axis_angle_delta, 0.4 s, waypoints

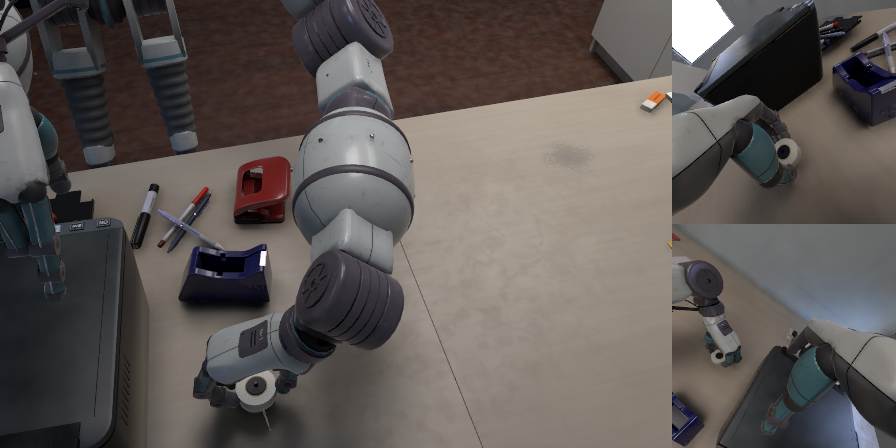R 689 7 303, 0 0 -100, 100 0 0, 83, tips 21 -14 152, 22 125 154, 8 54 93. L 780 170 45, 0 0 -100, 14 99 0, 44, tips 22 -24 153, 34 -89 155, 9 -88 154. Camera 1114 191 764, -62 16 -77, 24 97 1

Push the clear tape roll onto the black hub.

right position: 0.0 0.0 0.0; gripper: 8.3; thumb: 0.0 0.0 0.0; index: 0.0 0.4 -0.2; middle: 0.0 0.0 0.0
left position: 2.6 -0.7 1.2; rotation: -0.49 0.52 0.70 27.6; gripper: 3.0; thumb: 0.1 -1.7 -0.3; index: -0.1 1.0 -0.2; middle: 0.0 0.9 -0.2
